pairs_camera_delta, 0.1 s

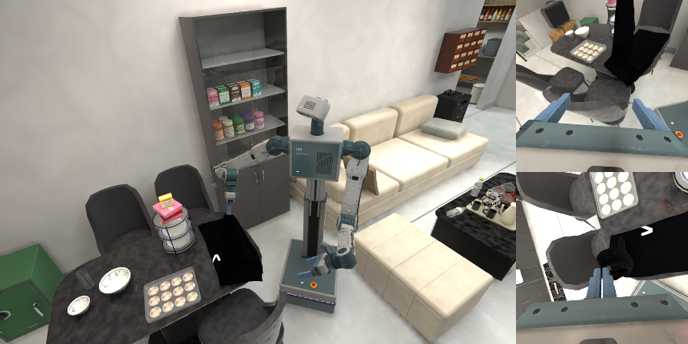R -160 221 1431, -7 99 15, -20 -16 97, 2. L 221 449 1224, -75 39 54, 47 -26 84, 110. Camera 2162, -8 -83 -55

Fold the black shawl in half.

R: position x=-12 y=+12 z=+33 rotation rx=+5.7 ry=+1.7 rz=+0.3 grip=-1 | L: position x=+0 y=+0 z=+0 rotation rx=-0.1 ry=+0.0 rz=+0.0
